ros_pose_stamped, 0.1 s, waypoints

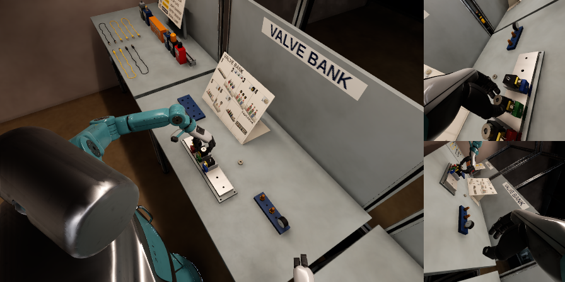R 481 -260 173, 50 19 -85, 45 78 44, 30, tips 15 24 125, 24 69 125, 6 69 125. L 458 333 106, -1 1 -100, -82 57 1, 26, tips 15 -26 125, 24 -68 125, 7 -67 126. Base. Camera 182 -229 977, 30 53 -79, 87 -49 0
right_pose: {position: {x: 0.4806, y: -0.2597, z: 0.1726}, orientation: {x: 0.285, y: 0.917, z: 0.170, w: 0.221}}
right_gripper: {position: 0.0298}
right_thumb: {thumb_x: 0.0151, thumb_y: 0.0242, thumb_z: 0.1248}
right_index: {index_x: 0.0238, index_y: 0.0691, index_z: 0.1254}
right_middle: {middle_x: 0.0064, middle_y: 0.0691, middle_z: 0.1253}
left_pose: {position: {x: 0.4580, y: 0.3327, z: 0.1063}, orientation: {x: 0.465, y: -0.885, z: -0.005, w: 0.003}}
left_gripper: {position: 0.0257}
left_thumb: {thumb_x: 0.0154, thumb_y: -0.0265, thumb_z: 0.1245}
left_index: {index_x: 0.0242, index_y: -0.0677, index_z: 0.1254}
left_middle: {middle_x: 0.0065, middle_y: -0.0667, middle_z: 0.1256}
base: {forward: 0.0000, left: 0.0000, turn_left: 0.000}

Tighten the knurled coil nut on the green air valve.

right_pose: {position: {x: 0.4807, y: -0.2599, z: 0.1722}, orientation: {x: 0.288, y: 0.918, z: 0.167, w: 0.216}}
right_gripper: {position: 0.0309}
right_thumb: {thumb_x: 0.0147, thumb_y: 0.0240, thumb_z: 0.1244}
right_index: {index_x: 0.0235, index_y: 0.0694, index_z: 0.1256}
left_pose: {position: {x: 0.4580, y: 0.3326, z: 0.1073}, orientation: {x: 0.732, y: -0.682, z: -0.005, w: 0.001}}
left_gripper: {position: 0.0145}
left_thumb: {thumb_x: 0.0154, thumb_y: -0.0336, thumb_z: 0.1245}
left_index: {index_x: 0.0243, index_y: -0.0606, index_z: 0.1254}
left_middle: {middle_x: 0.0066, middle_y: -0.0640, middle_z: 0.1258}
base: {forward: -0.0002, left: 0.0001, turn_left: 0.000}
